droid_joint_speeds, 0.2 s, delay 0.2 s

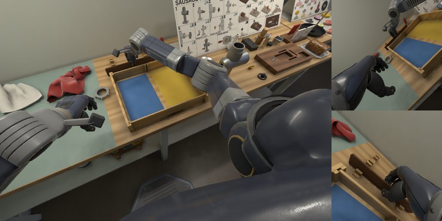R joints 16 70 -68 45 46 -51 22, 740 -126 907, 9 1 -100, 99 15 9, 15, tips 15 33 123, 21 62 125, 4 65 125, -13 64 122, -27 66 109. L joints 42 61 -72 134 37 -99 53, 401 95 1021, 14 -4 -99, -96 26 -14, 60, tips 15 -9 124, 21 -84 125, 4 -84 125, -12 -85 121, -28 -87 109. Torso joints 579. Base. Head -25 58. Camera 97 -29 1425, 48 -22 -85, -42 -91 0

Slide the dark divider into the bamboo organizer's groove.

[-0.02, 0.01, 0.01, -0.04, 0.01, 0.01, -0.02, 0.86, 0.000, 0.000, 0.006, 0.000, -0.008, 0.001, 0.000, -0.017, 0.002, 0.000, -0.014, 0.000, 0.000, -0.007, 0.000, 0.00, 0.00, 0.00, 0.00, 0.00, 0.00, 0.00, 0.38, 0.000, 0.000, 0.000, 0.000, 0.000, 0.000, 0.000, 0.000, 0.000, 0.000, 0.000, 0.000, 0.000, 0.000, 0.000, 0.000, 0.000, 0.000, 0.00, 0.00, 0.00]
